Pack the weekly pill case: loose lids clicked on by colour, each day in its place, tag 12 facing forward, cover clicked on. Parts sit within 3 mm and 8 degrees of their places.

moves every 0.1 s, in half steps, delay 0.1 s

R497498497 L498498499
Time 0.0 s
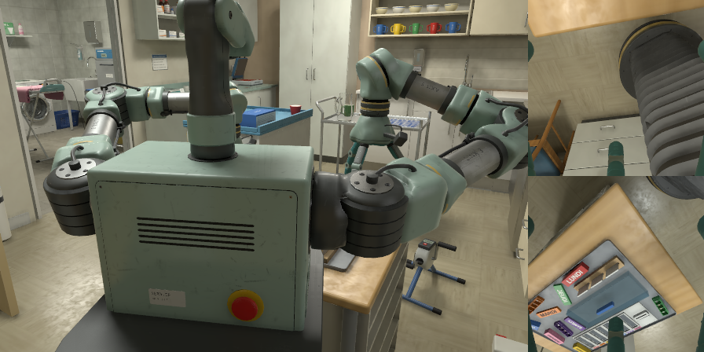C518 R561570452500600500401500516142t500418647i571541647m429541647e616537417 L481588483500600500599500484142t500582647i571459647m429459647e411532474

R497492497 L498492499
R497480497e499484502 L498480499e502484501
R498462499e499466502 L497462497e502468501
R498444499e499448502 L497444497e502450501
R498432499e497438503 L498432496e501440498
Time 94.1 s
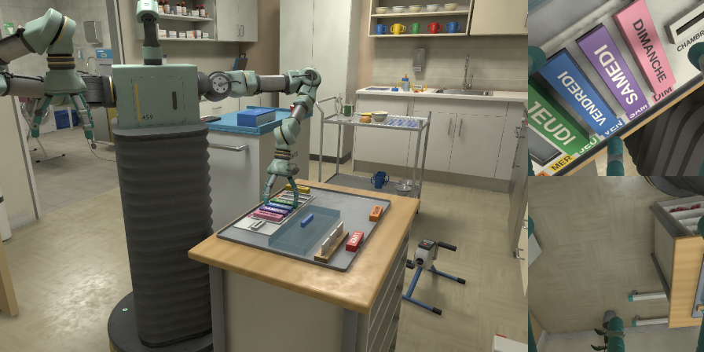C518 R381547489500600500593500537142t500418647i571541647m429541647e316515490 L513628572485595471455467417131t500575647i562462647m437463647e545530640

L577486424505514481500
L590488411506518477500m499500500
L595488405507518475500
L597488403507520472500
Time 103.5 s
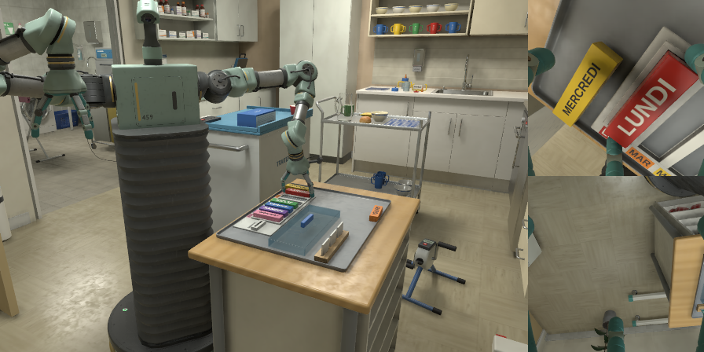C518 R381547489500600500593500537142t500418647i571541647m429541647e316515490 L541635624517594530554517417123t500572646i557467647m440463646e542524647

L499498502i506497499
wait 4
L497498503
Lm500501500
L499488504
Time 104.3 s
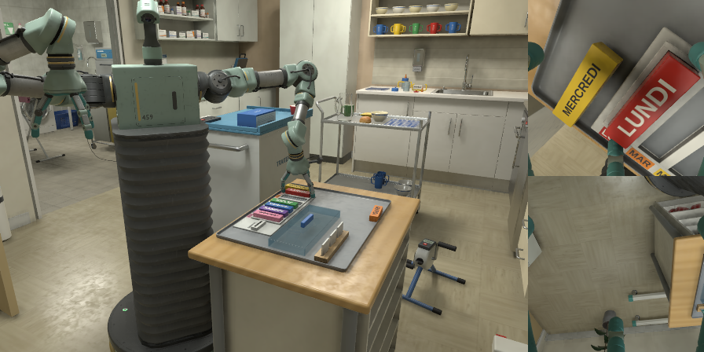C518 R381547489500600500593500537142t500418647i571541647m429541647e316515490 L541635624518594530554517417133t500575646i564463646m436462646e542524647

L499472502
L501452508
L505436519500502500500
L513438544500504500500t500502500i503498500m497498500
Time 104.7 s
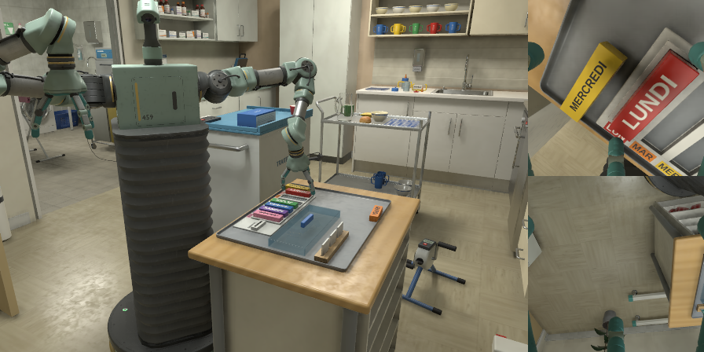C518 R381547489500600500593500537142t500418647i571541647m429541647e316515490 L541631625518594530554517417132t500575646i564463646m436463646e541521648

L521456569500508500500
L524478579502510501500i502499500
L520494570503510500500
L515498548
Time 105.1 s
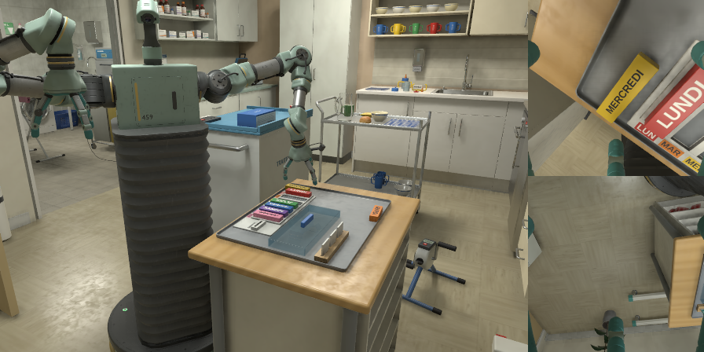C518 R380547489500600500593500537142t500418647i571541647m429541647e316515490 L545624635519594530550517415138t500577646i567461646m433461646e537509653

hold
L502498510
L499498504500500500500
hold
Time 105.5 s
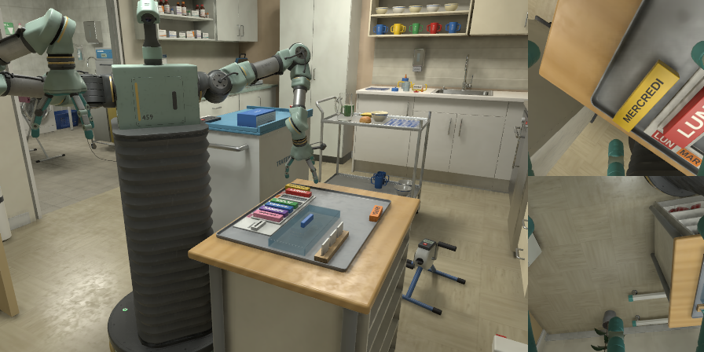C518 R381547489500600500593500537142t500418647i571541647m429541647e316515490 L547624639519593530548518414138t500577646i567462646m433461646e535507654

hold
L485508509
L475518515500502500500
L471530517
L477536515
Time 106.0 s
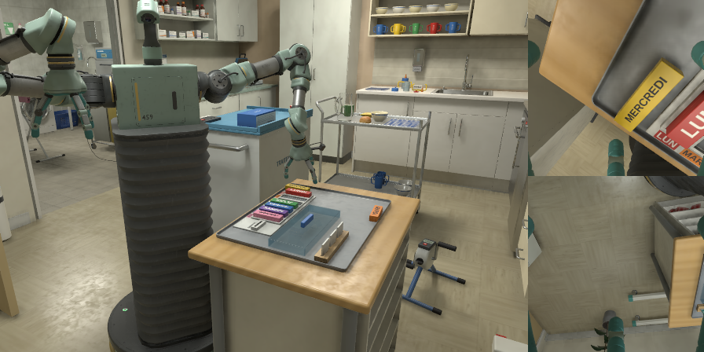C518 R381547489500600500593500537142t500418647i571541647m429541647e316515490 L545626640519593530548518414138t500577646i567462646m433461646e535508654

L485538509
L493538505t500494500i496502500m505503500
L496530502t500493500i491505500m510506500
L499520502i495503500m505503500
